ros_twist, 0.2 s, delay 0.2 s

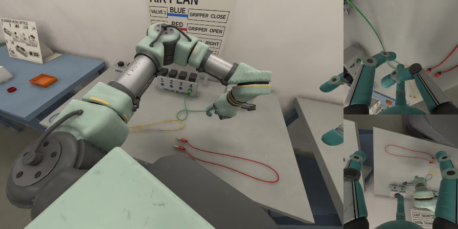R 363 -122 385, 0 0 -100, 0 100 0, 142, tips 0 -82 147, 71 41 147, -71 41 147. L 496 108 105, 18 29 -94, -47 -81 -34, 29, tips 0 -29 102, 17 -10 147, -16 -10 146. Base. Head 36 49. Camera 89 46 536, 52 39 -76, 59 -80 0

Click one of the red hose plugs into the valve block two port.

right_twist: {linear: {x: 0.000, y: 0.000, z: 0.000}, angular: {x: 0.00, y: 0.00, z: 0.00}}
right_gripper: {position: 0.142}
right_thumb: {thumb_x: 0.000, thumb_y: 0.000, thumb_z: 0.000}
right_index: {index_x: 0.000, index_y: 0.000, index_z: 0.000}
right_middle: {middle_x: 0.000, middle_y: 0.000, middle_z: 0.000}
left_twist: {linear: {x: -0.183, y: 0.071, z: -0.046}, angular: {x: 0.00, y: -0.01, z: 1.16}}
left_gripper: {position: 0.029}
left_thumb: {thumb_x: 0.000, thumb_y: 0.000, thumb_z: 0.000}
left_index: {index_x: 0.000, index_y: 0.000, index_z: 0.000}
left_middle: {middle_x: 0.000, middle_y: 0.000, middle_z: 0.000}
cmd_vel: {linear: {x: 0.000, y: 0.000}, angular: {z: 0.00}}
head: {pan: 0.00, tilt: 0.00}
